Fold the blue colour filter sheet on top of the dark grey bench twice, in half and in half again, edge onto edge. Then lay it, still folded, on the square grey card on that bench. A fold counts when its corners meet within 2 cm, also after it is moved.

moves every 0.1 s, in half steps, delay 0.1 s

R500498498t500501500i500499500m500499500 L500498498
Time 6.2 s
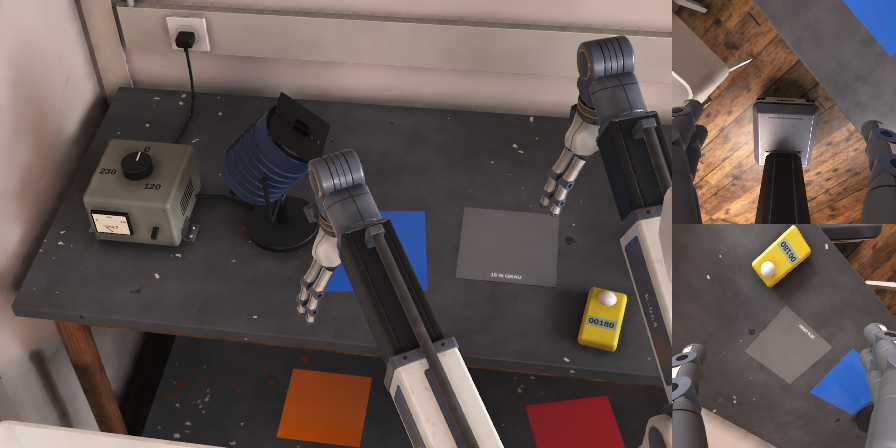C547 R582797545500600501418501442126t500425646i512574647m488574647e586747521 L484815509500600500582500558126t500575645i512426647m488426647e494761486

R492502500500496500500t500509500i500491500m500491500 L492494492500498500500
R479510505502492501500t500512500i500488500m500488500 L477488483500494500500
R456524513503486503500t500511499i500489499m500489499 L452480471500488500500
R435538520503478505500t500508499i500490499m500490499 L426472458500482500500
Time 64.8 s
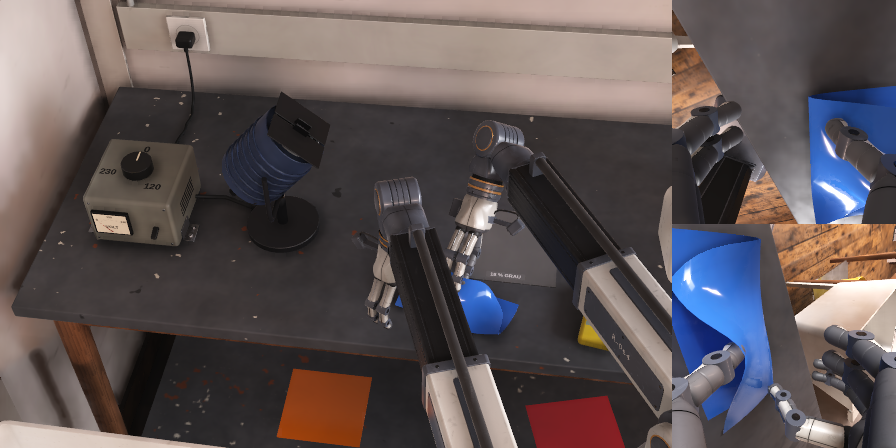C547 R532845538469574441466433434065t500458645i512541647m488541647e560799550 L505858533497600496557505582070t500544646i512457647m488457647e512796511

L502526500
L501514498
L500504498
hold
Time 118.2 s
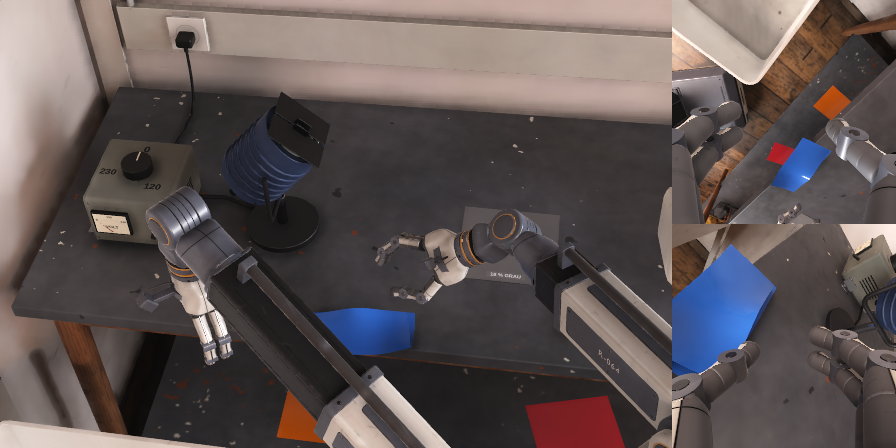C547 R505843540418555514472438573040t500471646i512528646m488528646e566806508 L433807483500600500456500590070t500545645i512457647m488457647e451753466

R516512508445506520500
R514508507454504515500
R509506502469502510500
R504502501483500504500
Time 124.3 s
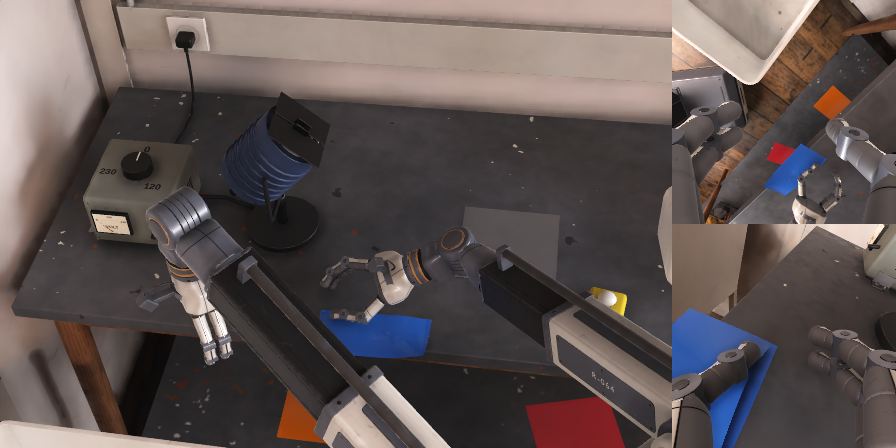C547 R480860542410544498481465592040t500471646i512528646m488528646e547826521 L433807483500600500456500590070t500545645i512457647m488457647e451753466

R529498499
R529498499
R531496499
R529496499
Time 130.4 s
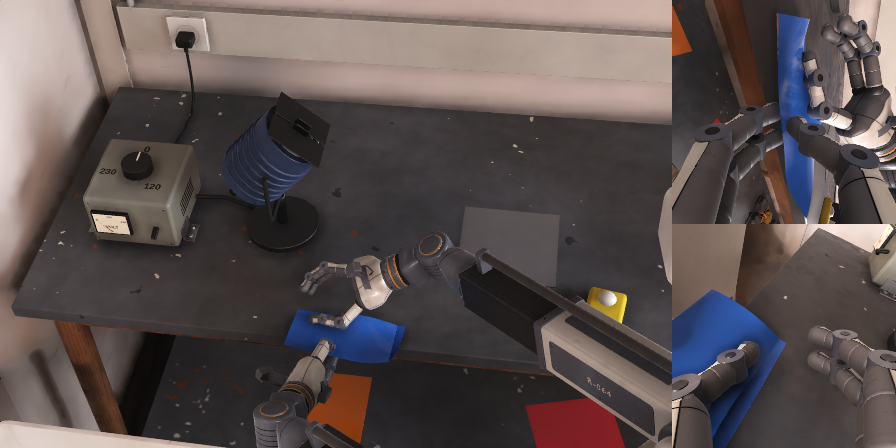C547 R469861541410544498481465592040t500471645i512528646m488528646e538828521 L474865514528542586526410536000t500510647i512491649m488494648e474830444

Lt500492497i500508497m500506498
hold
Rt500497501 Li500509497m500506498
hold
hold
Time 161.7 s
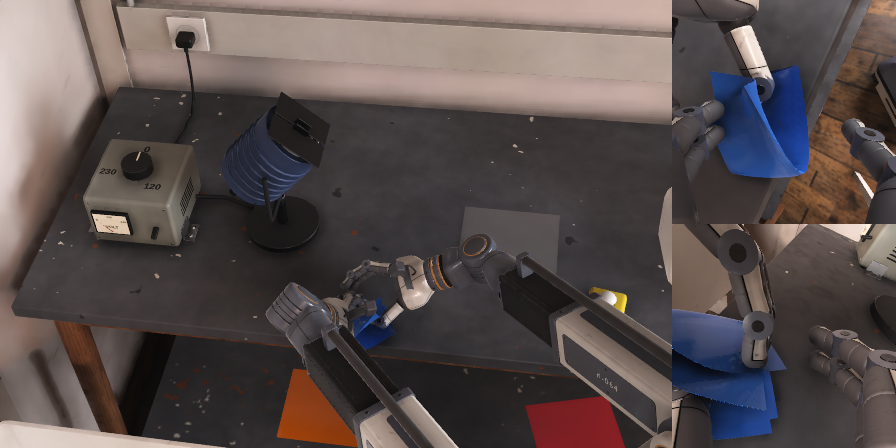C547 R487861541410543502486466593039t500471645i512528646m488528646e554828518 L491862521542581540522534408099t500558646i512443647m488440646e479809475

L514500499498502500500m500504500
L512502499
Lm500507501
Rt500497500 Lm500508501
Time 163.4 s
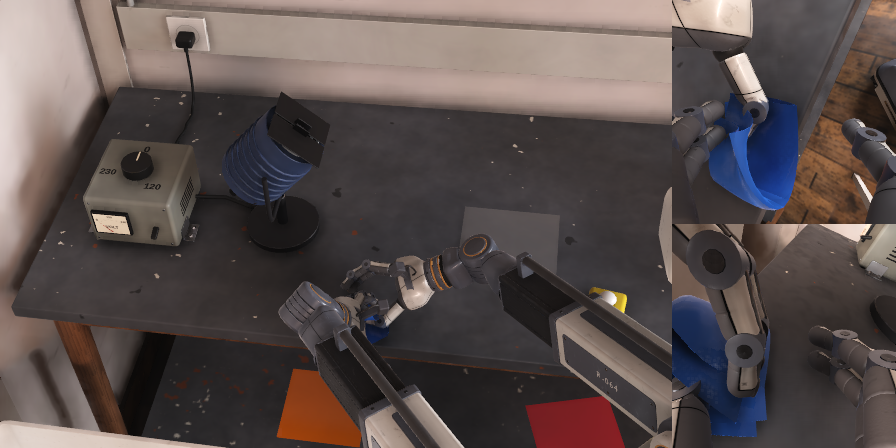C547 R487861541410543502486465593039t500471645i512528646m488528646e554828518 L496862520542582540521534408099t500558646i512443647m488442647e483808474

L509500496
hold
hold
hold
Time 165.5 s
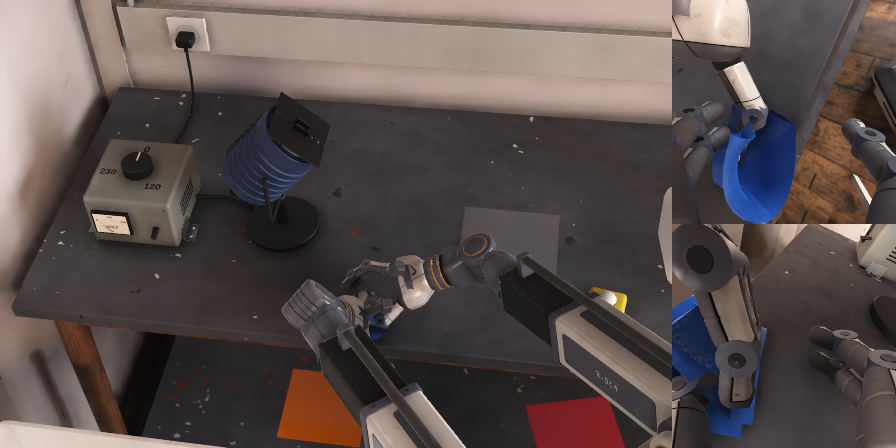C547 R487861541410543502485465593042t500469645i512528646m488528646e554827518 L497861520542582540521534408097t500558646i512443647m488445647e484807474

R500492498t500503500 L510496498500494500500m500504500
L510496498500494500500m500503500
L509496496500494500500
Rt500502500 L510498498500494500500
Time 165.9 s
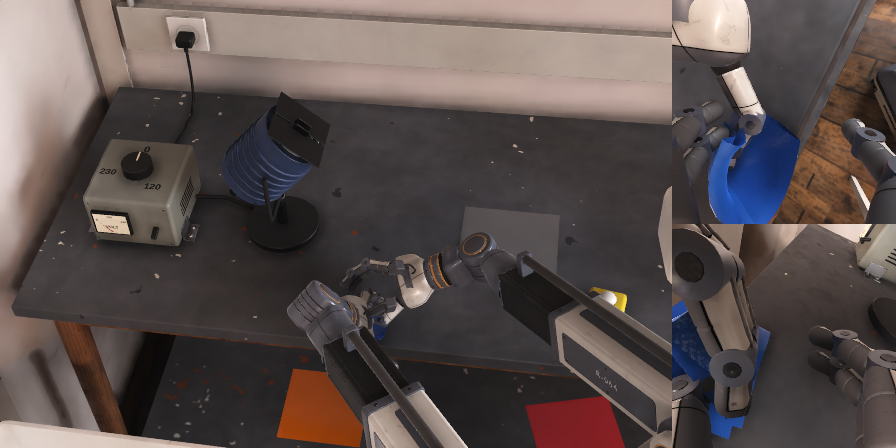C547 R487860541410543502486465592040t500471646i512528646m488528646e554826518 L498860520540582541525533409097t500558646i512443647m488444647e487807472

L510498498500494500500m500504500
L509498496498494499500
L509498496498494500500m500504500
L510498498500492500500
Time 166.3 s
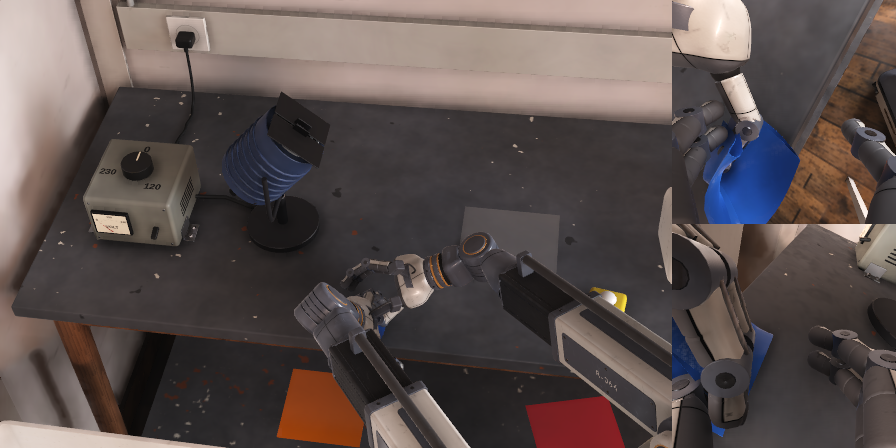C547 R487860541410543502486465592039t500471646i512528646m488528646e554826518 L500860519538582543529533410098t500558646i512443647m488443646e489806471

L510498498500494500500
L507500496500494500500
L505500497m500504501
hold
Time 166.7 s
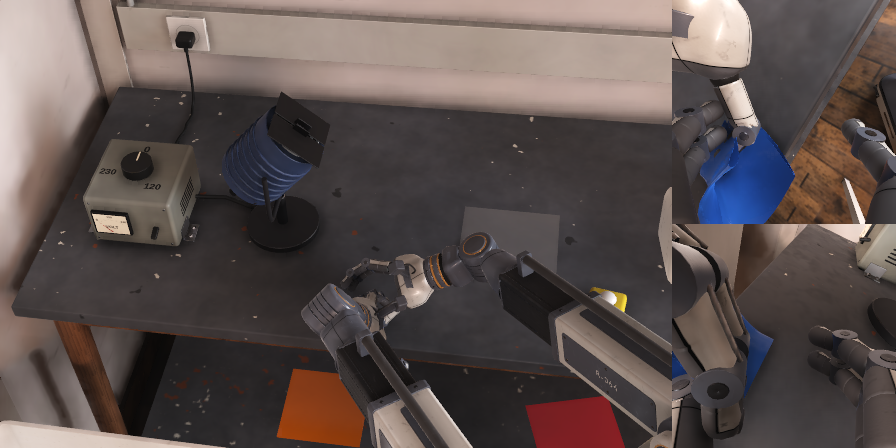C547 R487860541410543502486465593039t500471646i512528646m488528646e554827518 L501860519536582545533533412098t500558646i512443647m488443646e491806470

L503498497
R500498500 Lm500505501
hold
hold
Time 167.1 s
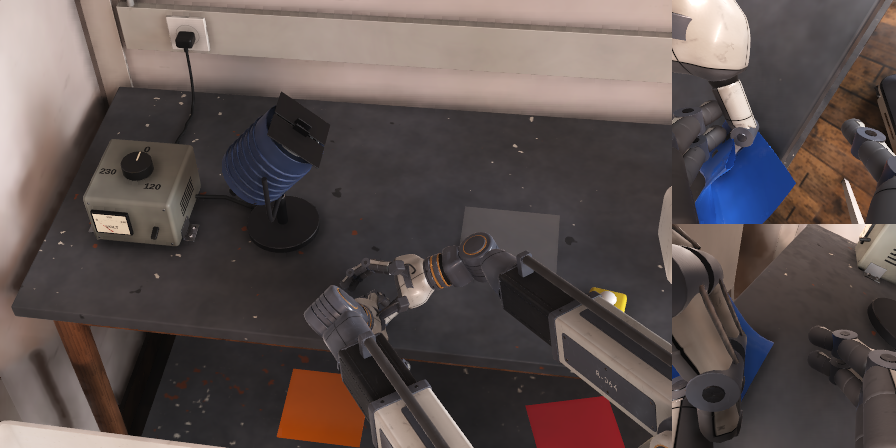C547 R487860541410543502486465592039t500471646i512528646m488528646e554827518 L502860519536582545533534412098t500558646i512442647m488443646e492806469

Li500502500m500505501
hold
Rt500501500
Rt500501500
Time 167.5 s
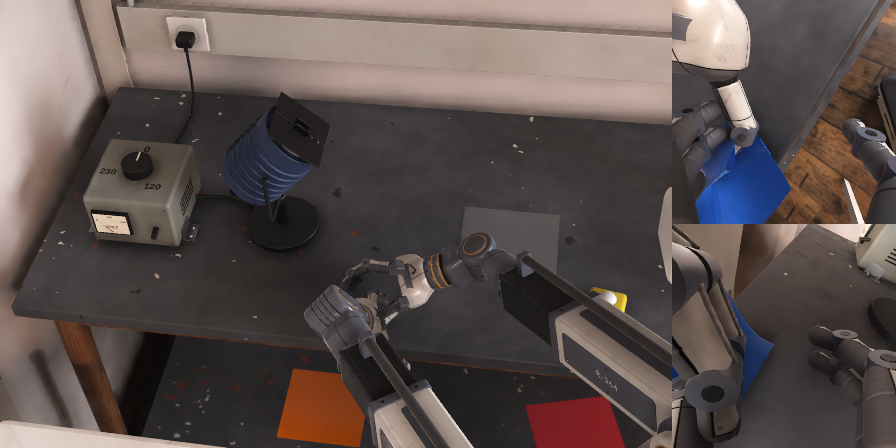C547 R487860541410543502486465593039t500471646i512528646m488528646e554827518 L502860519536582545533533412098t500558646i512442647m488443647e492806469

R500500500t500501500 L500502498
R500502500t500499500 L500504498i500502500m500505501
R500504500t500499500 L501504498
R500504498t500499500 L501504498
R500504498t500500501 L500500500
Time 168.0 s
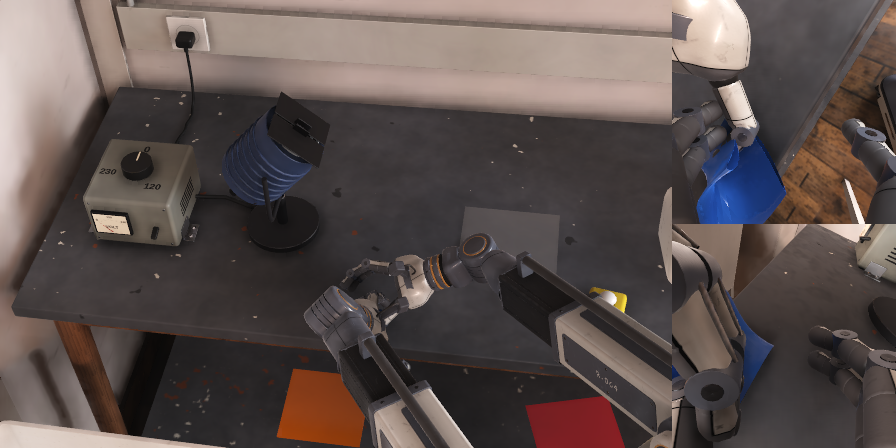C547 R487861541410543503486465593039t500471645i512528646m488528646e554827518 L502861519536582545533534412098t500558646i512443647m488442647e492807469

Rt500500501 L500496500t500502500i500500499m500503501
Rt500499500 L499490502i500499500
Rt500499500 L497486503t500504500i500497500m500500501
L492480502500502500500i500497501m500497500
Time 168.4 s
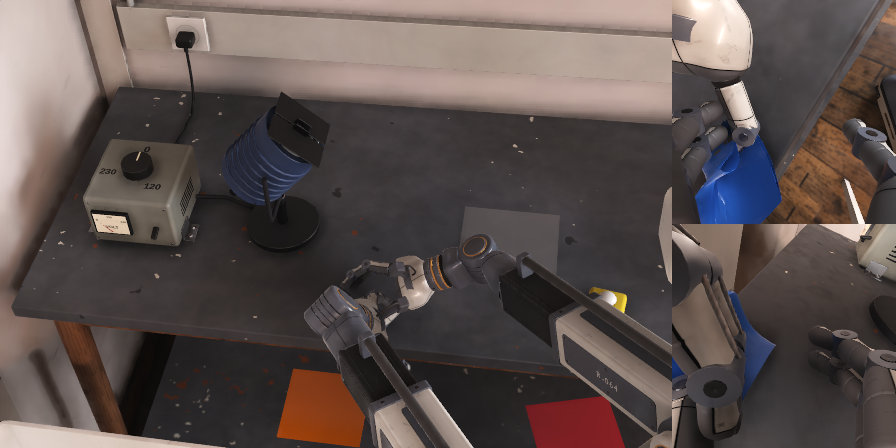C547 R487861541410543502486465593039t500472645i512528646m488528646e554828518 L501860520536582544533533412099t500560646i512442646m488444647e491806470

L488478501t500503499i500496500m500494499
Rt500498500 L485480499500504500500t500502500i500497500m500494499
L483482496500504502500t500503500i500497500m500494499
L483486496501506504500
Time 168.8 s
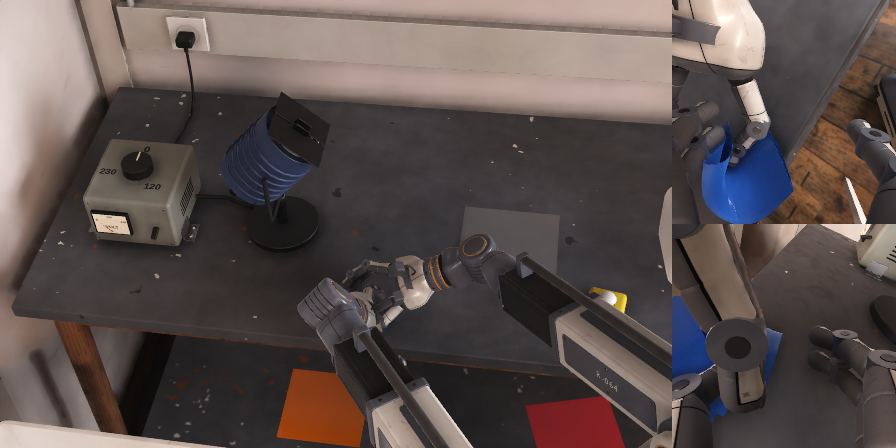C547 R487861541410543502486465593039t500472645i512528646m488528646e554828518 L499856520537582544531533411108t500563646i512438646m488439647e488803471

L480488495499506506500t500502500i500498500m500497500
L479490497500506508500
Rt500498501 L478492495502506508500t500502500i500498500m500498500
L480492495502506508500
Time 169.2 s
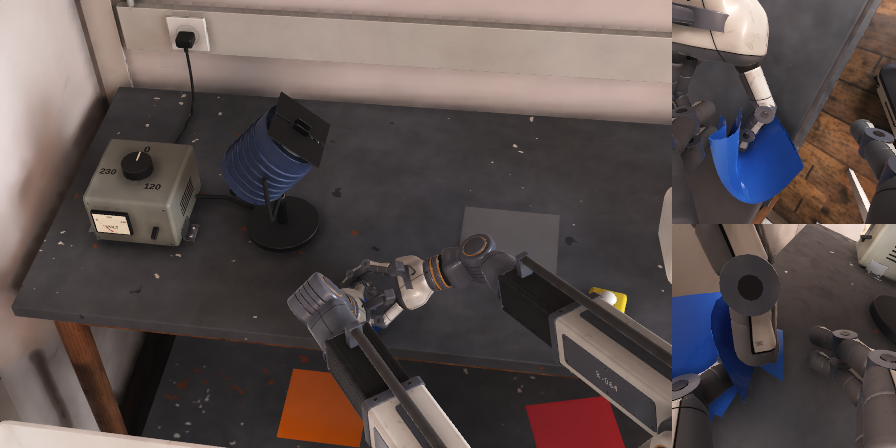C547 R487861541410543502486465593039t500472645i512528646m488528646e554828518 L495854519535584542526535410113t500566646i512435646m488435647e486801471

L480494495502506510500i500498500m500499500
L481494497500506510500t500501500
L481494497500506508500
L485496498501504506500
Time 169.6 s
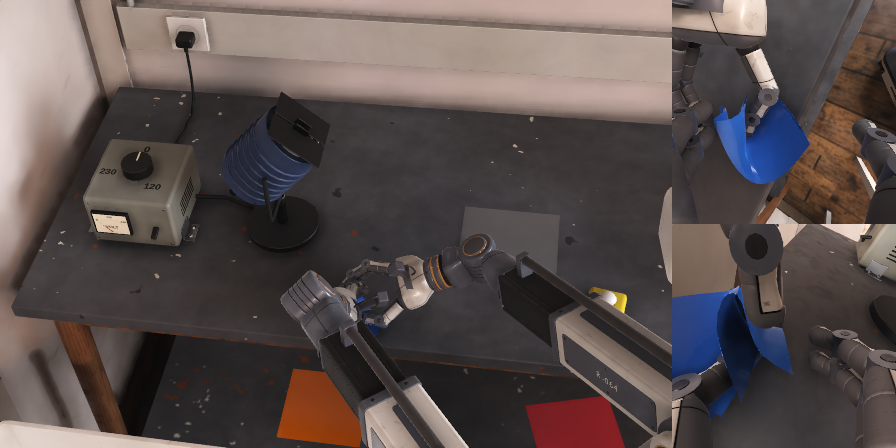C547 R487861541410543502486465593039t500472645i512528646m488528646e554828518 L490853518531585542520537409117t500568646i512433646m488434647e484799471

L491496498501502504500
Rt500497501
L500498498500500502500
hold
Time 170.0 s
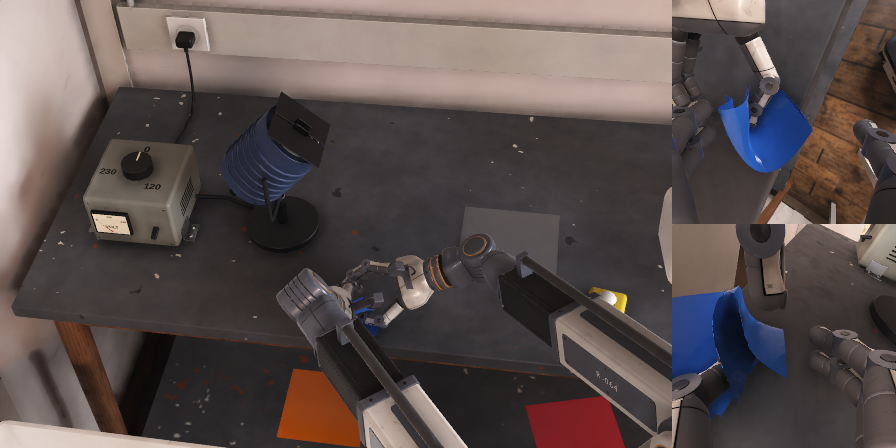C547 R487861541410543502486465593039t500471646i512528646m488528646e554828518 L488853518530586541517538409118t500568645i512433646m488433647e483799471

hold
hold
hold
Rt500497500
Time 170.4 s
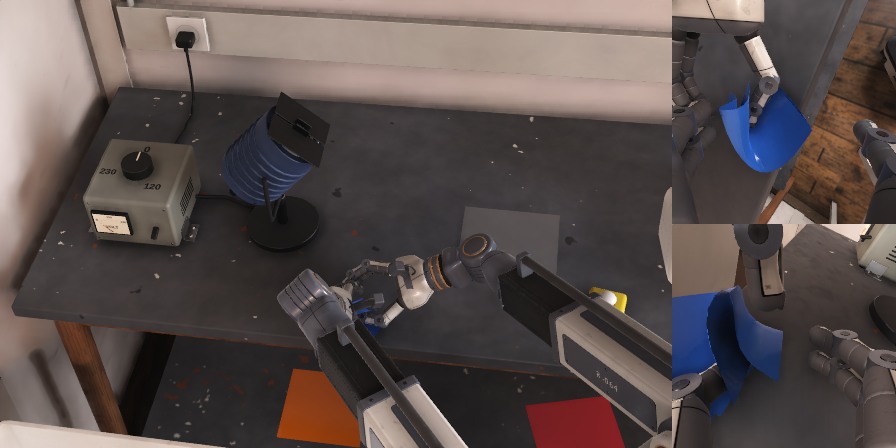C547 R487861541410543502486465593039t500471646i512528646m488528646e554827518 L488853518529586542517538409118t500568645i512433646m488433647e484799471

Lt500499500i500501500
L498498500502502500500
L494498501504502499500t500499500m500501500
L491500504507504496500t500497501i500502501m500502501
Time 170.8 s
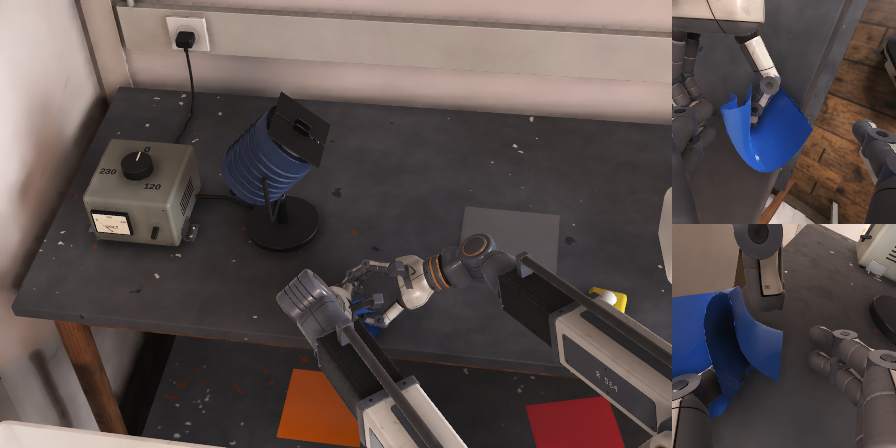C547 R487861541410543502486465593039t500471645i512528646m488528646e554828518 L488853519530585542517539410116t500567646i512434646m488434647e483800471

L486500510509508496500t500496501i500503501m500503501
L482502511512510497500t500496500i500505500m500505500
Rt500497501 L480502511514510497500
L482502511514508497500t500498499i500503499m500503499
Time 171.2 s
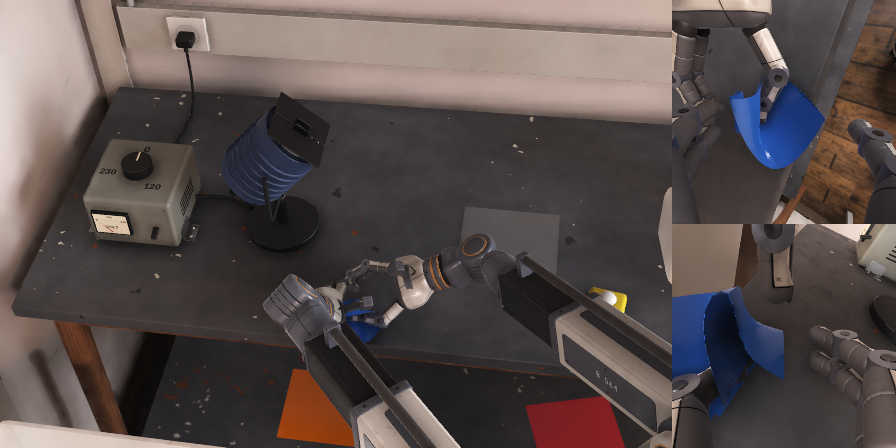C547 R487861541410543502486465593039t500471645i512528646m488528646e554828518 L485854521535581547512546412107t500563646i512439647m488439647e477802471

L482500511514508497500t500498500i500504500m500504500
L486500510512508497500t500498500i500505500m500505500
L485502508510506498500t500497500i500505500m500505500
L489502507508506498500t500496500i500505500m500505500
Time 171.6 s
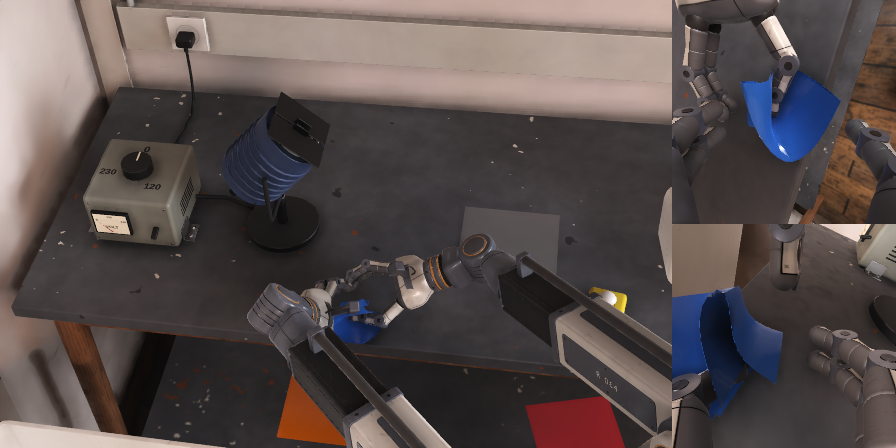C547 R487861541410543502486465593039t500471645i512528646m488528646e554827518 L481855523539576551509553415099t500560646i512444647m488444647e472805471

L491500506508504498500t500496500i500504500m500504500
L493500504506504499500t500497500i500504500m500505500
L495500503506504499500t500496500i500504500m500504500
L497502503i500505500m500505500
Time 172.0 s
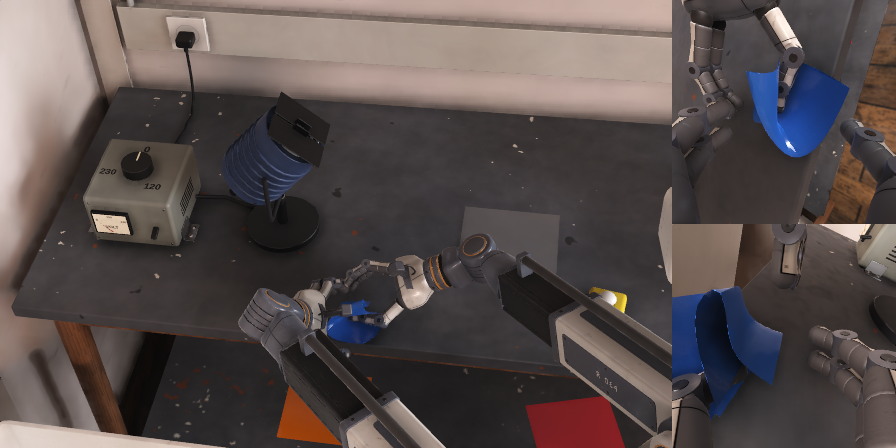C547 R487861541410543502486465593039t500471645i512528646m488528646e554827518 L480855525542573554507556418090t500556646i512448647m488449647e469807472

L499504504502502500500t500495500i500505500m500504500
L501504504i500505500m500505500
L503504503502500500500t500495500i500504500m500504500
L504504501t500498500i500501500m500501500
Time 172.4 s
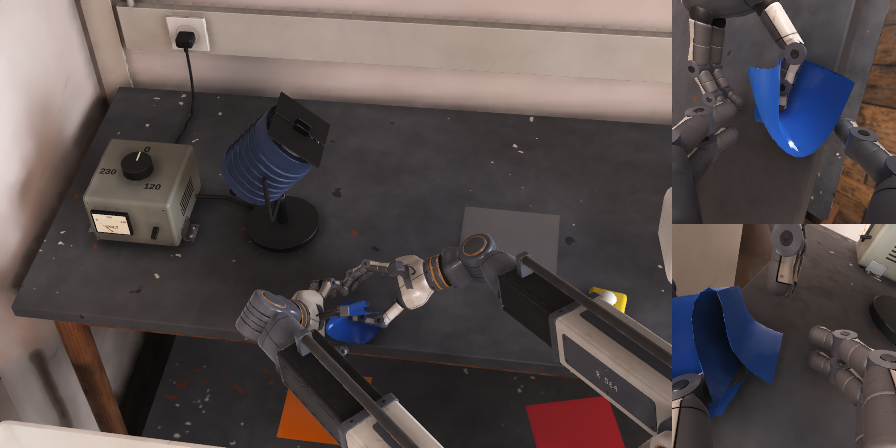C547 R487861541410543502486465593039t500471645i512528646m488528646e554827518 L480856526543572554506557418080t500551646i512454646m488454647e469809472

L504504501t500497500i500503500m500503500
L502504501t500497500i500504500m500504500
L502502500t500495500i500505500m500505500
L502500500t500496500i500504500m500504500
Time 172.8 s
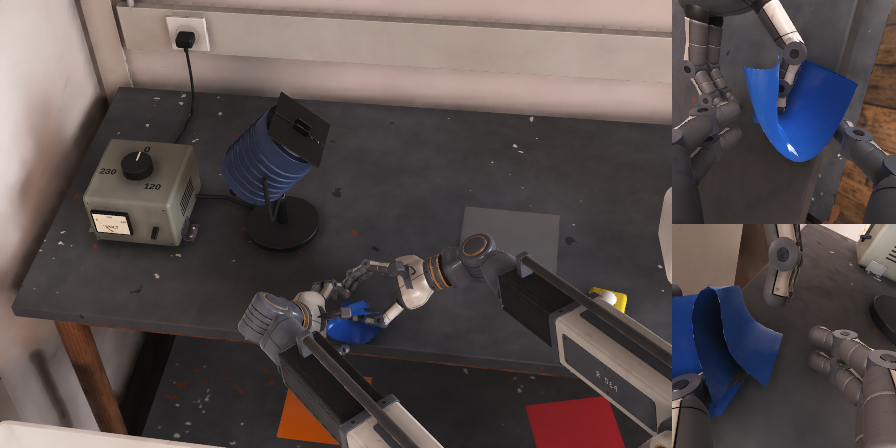C547 R487861541410543502486465593039t500471645i512528646m488528646e554827518 L480858526543572554506558419072t500547646i512458646m488458647e469810473

Lt500496500i500505500m500505500
Lt500497500
Lt500496500
Lt500495500
Lt500499500m500501500
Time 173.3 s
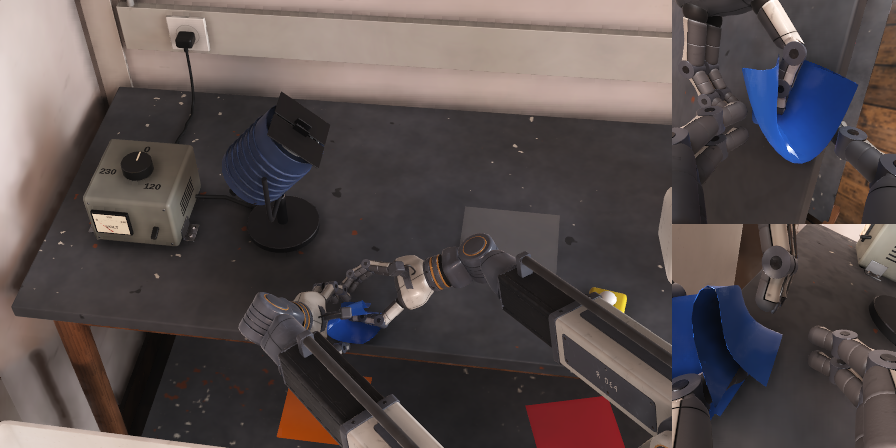C547 R487861541410543502486465593039t500471645i512528646m488528646e554827518 L480858526543572554506558419063t500542646i512462646m488462647e469810473

Lt500497500i500504500m500504500
Lt500497500i500502500m500502500
Lt500496500i500502500m500502500
Lt500499500
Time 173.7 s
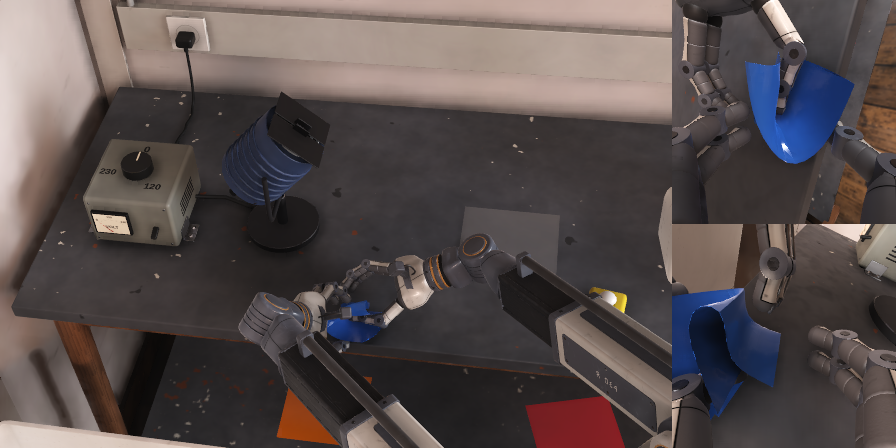C547 R487861541410543502486465593039t500471645i512528646m488528646e554827518 L480858526543572554506558419057t500539646i512464647m488464647e469810473

Lt500499500i500499500m500499500
Li500499500
hold
hold
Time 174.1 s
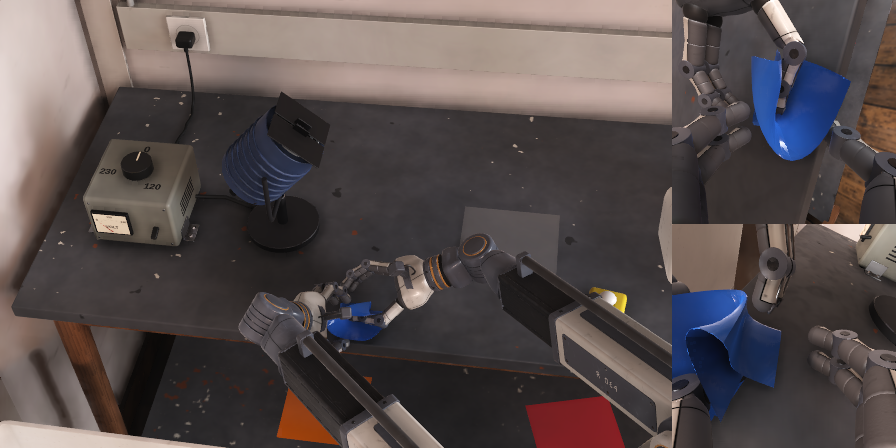C547 R487861541410543502486465593039t500471645i512528646m488528646e554827518 L480858526543572554506558419056t500537646i512464647m488464647e469810473

hold
hold
L501498498
Rt500496501
hold
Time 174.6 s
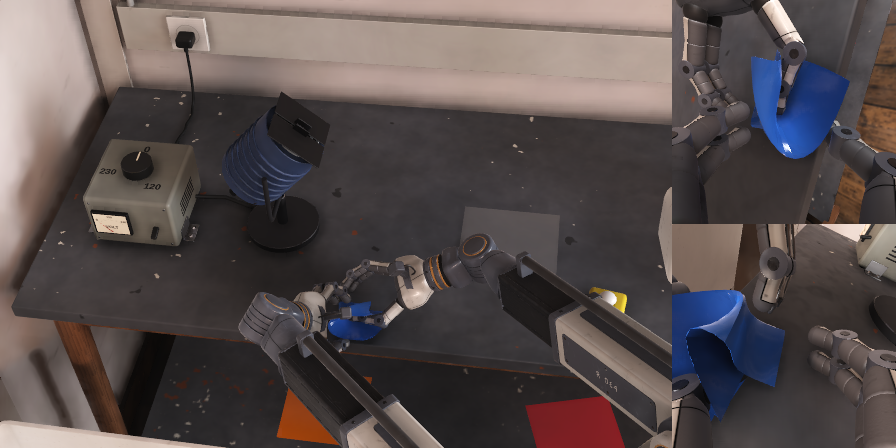C547 R487861541410543502486465593039t500471645i512528646m488528646e554827518 L480858526543572554506558419056t500537646i512464647m488464647e469810472

hold
hold
hold
Rt500497501 L500498500496502501500
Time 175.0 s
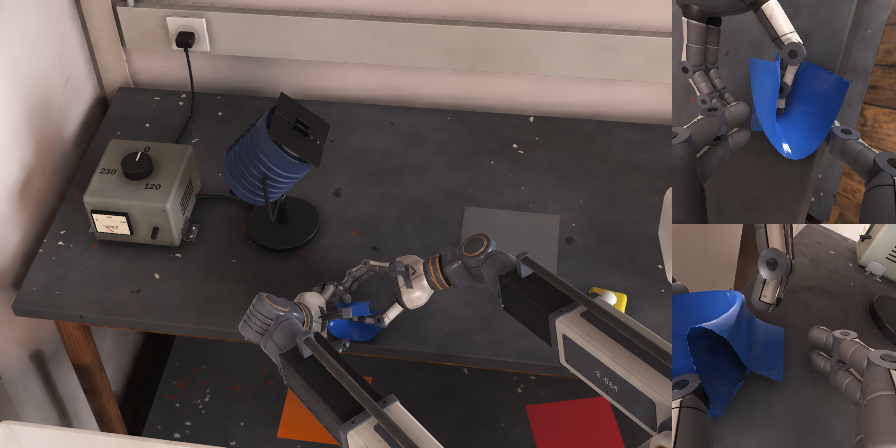C547 R487861541410543502486465593040t500471646i512528646m488528646e554827518 L480858526543572554506558419056t500537646i512464647m488464647e469810473

L502498500495504503500t500499500i500501500m500501500
L502498500491508506500t500496500i500503500m500503500
L502498500487508507500t500498500i500502500m500502500
L502498501483510508500t500496500i500503500m500503500
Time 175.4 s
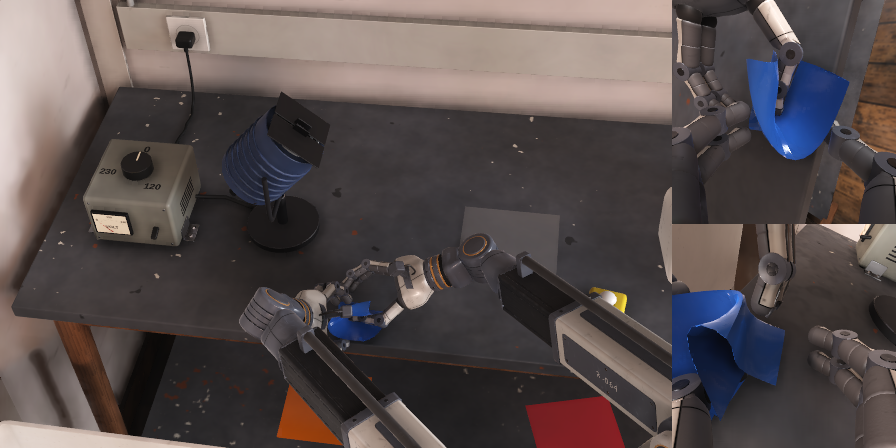C547 R487861541410543502486465593039t500471646i512528646m488528646e554827518 L480858526542576549502554416053t500535646i512465647m488465647e469808476

L503498503483510508500t500499500i500501500m500501500
L503498503485510506500t500496499i500503500m500503500
Rt500497500 L502498501487508505500t500497500i500504500m500504500
L502498500491506504500t500497500i500502500m500502500
